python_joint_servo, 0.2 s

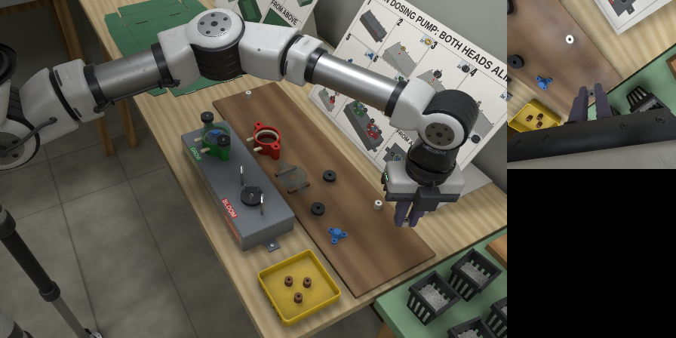R joints 2 101 100 61 75 87 -123, 796 -345 84, 0 0 -100, 88 -48 0, 13. Torso joints 631. Base. Camera 350 -630 706, 32 60 -73, 89 -46 0
arm.servo_j([0.030, 1.769, 1.740, 1.062, 1.314, 1.522, -2.142])
arm.gripper.move(0.013)
torso.move(0.631)
base.move(0.000, 0.000, 0.000)

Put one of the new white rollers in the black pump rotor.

arm.servo_j([-0.041, 1.837, 1.699, 1.179, 1.275, 1.558, -2.193])
arm.gripper.move(0.010)
